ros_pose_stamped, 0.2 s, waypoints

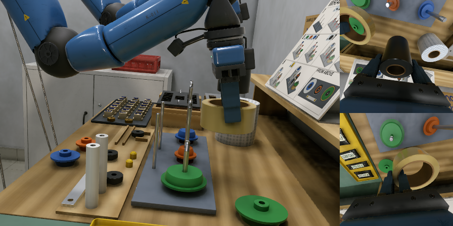R 610 -284 170, 21 -1 -98, 0 100 0, 17. L 633 -97 261, 34 -1 -94, 0 100 -1, 78. Base. Camera 525 -860 303, -5 97 -24, 99 7 8
right_pose: {position: {x: 0.6103, y: -0.2843, z: 0.1701}, orientation: {x: 0.001, y: 0.994, z: -0.003, w: 0.106}}
right_gripper: {position: 0.0170}
left_pose: {position: {x: 0.6329, y: -0.0968, z: 0.2611}, orientation: {x: -0.001, y: 0.985, z: -0.004, w: 0.175}}
left_gripper: {position: 0.0777}
base: {forward: 0.0000, left: 0.0000, turn_left: 0.000}

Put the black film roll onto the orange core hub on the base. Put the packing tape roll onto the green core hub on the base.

right_pose: {position: {x: 0.5910, y: -0.2988, z: 0.1687}, orientation: {x: 0.001, y: 0.994, z: -0.002, w: 0.105}}
right_gripper: {position: 0.0000}
left_pose: {position: {x: 0.6056, y: -0.1132, z: 0.2647}, orientation: {x: -0.001, y: 0.985, z: -0.003, w: 0.174}}
left_gripper: {position: 0.0679}
base: {forward: -0.0001, left: -0.0001, turn_left: 0.000}
